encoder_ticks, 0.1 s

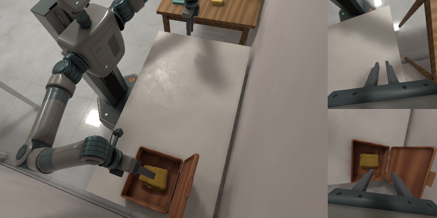R joints 106 63 -78 94 -90 92 -69, 663 -445 243, 41 8 -91, 89 17 42, 68. L joints 110 73 -91 127 108 -98 61, 434 368 134, 1 -6 -100, -9 99 -7, 24. Torso joints 530. Base. Camera 858 -447 1042, -30 31 -90, 85 51 -11
3251,2764,1156,3114,1026,3091,1260,68,3304,2876,1015,3494,3276,936,2743,24,530,0,0,2048

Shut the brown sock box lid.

3275,2710,1167,3029,1019,3108,1227,68,3304,2876,1015,3493,3276,936,2743,24,530,0,0,2048
